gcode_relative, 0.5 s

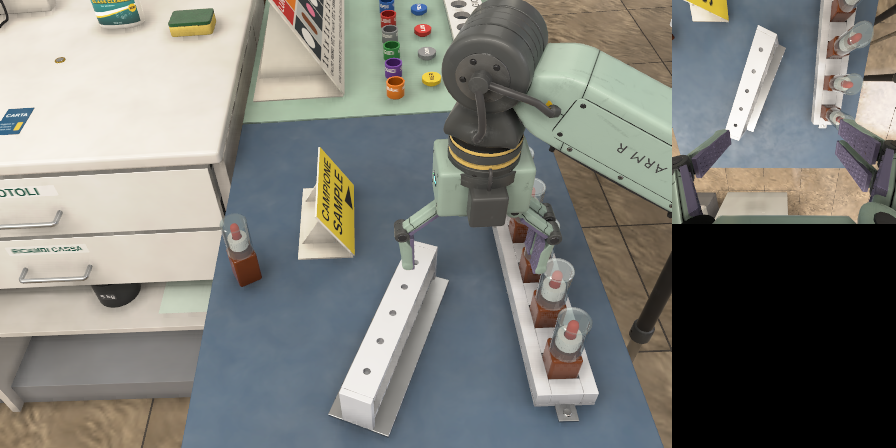R 590 207 208, 0 0 -100, -100 1 0, 120. Base. Camera 697 639 715, 5 -70 -71, -100 1 -8

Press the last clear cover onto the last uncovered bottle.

G91 G1 X10.0 Y-2.2 Z4.4 A-0.2 B0.3 C0.0 S120.0
